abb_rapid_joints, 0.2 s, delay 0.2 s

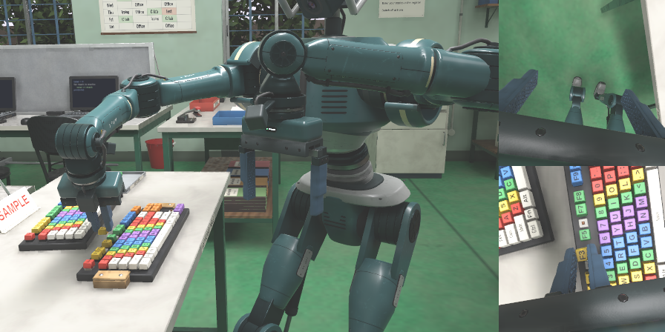R joints 85 21 -95 54 -92 106 -6, 537 -230 869, -33 -26 -91, -62 78 0, 15. L joints 97 39 -87 88 -85 98 -130, 509 193 998, 0 0 -100, 0 -100 0, 110. Torso joints 355. Base. Camera 1074 595 1224, -75 -61 -25, -63 78 -2
T_ROB_R: MoveAbsJ [84.9,21.0,-95.3,53.8,-92.0,106.1,-5.8], vmax, fine, tool0;
T_ROB_R: g_MoveTo 15.2;
T_ROB_L: MoveAbsJ [97.1,38.6,-86.7,87.9,-84.7,97.9,-130.1], vmax, fine, tool0;
T_ROB_L: g_MoveTo 110.0;
Set_torso [355.4];
Set_base [0.0,0.0,0.0];

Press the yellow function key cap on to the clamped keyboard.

T_ROB_R: MoveAbsJ [83.7,14.5,-95.0,42.6,-92.0,105.3,-7.2], vmax, fine, tool0;
T_ROB_R: g_MoveTo 11.0;
T_ROB_L: MoveAbsJ [97.1,38.7,-86.7,87.9,-84.7,97.9,-130.1], vmax, fine, tool0;
Set_base [-0.1,0.0,0.0];
